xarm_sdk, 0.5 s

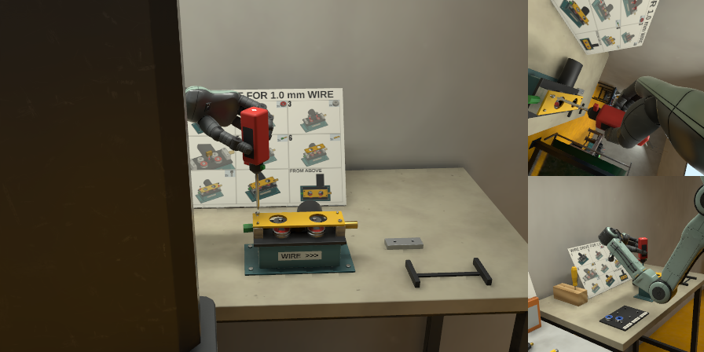R 476 -224 262, -64 -66 -39, 72 -70 -1, 36, tips 19 27 149, 27 82 150, 5 82 149, -17 82 145. Base. Camera -636 -134 699, 91 -9 -42, -10 -99 -1
arm.set_servo_cartesian([476.1, -224.2, 262.1, -179.1, 67.1, 46.6])
arm.set_gripper_position(263)
arm.move_thumb(19.3, 27.1, 148.7)
arm.move_index(27.4, 81.8, 149.8)
arm.move_middle(5.0, 81.9, 149.3)
arm.move_ring(-16.5, 81.7, 145.1)
base.move(0.0, 0.0, 0.0)

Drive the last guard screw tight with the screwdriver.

arm.set_servo_cartesian([475.8, -223.7, 253.2, -179.2, 66.8, 46.5])
arm.set_gripper_position(153)
arm.move_thumb(20.7, 62.1, 137.6)
arm.move_index(27.6, 62.7, 144.5)
arm.move_middle(6.0, 72.7, 146.4)
arm.move_ring(-15.8, 76.5, 144.3)
